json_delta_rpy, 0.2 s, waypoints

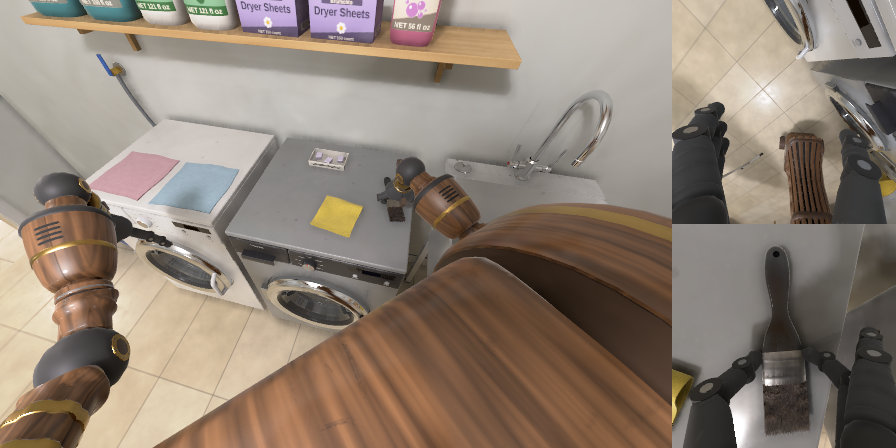R 552 -537 21, 35 -25 -91, -47 -88 6, 44, tips 0 -33 145, 23 88 140, 0 29 146, -23 90 139. L 699 237 90, 0 0 -100, 0 -100 0, 126, tips 0 76 145, 23 -74 147, 0 -74 147, -23 -74 147. Camera 115 -39 675, 54 -32 -78, -51 -86 0

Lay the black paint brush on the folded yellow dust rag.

{"right": {"position": {"x": -0.2, "y": 0.2, "z": 7.1}, "rotation": {"roll": 0.1, "pitch": 0.0, "yaw": 0.0}, "grip": 0.20, "thumb": {"thumb_x": 0.0, "thumb_y": 16.7, "thumb_z": -3.9}, "index": {"index_x": 0.0, "index_y": 1.4, "index_z": -0.9}, "middle": {"middle_x": 0.0, "middle_y": -24.7, "middle_z": -7.4}, "ring": {"ring_x": 0.0, "ring_y": -0.6, "ring_z": 0.5}}, "left": {"position": {"x": 0.0, "y": -0.3, "z": -0.2}}}
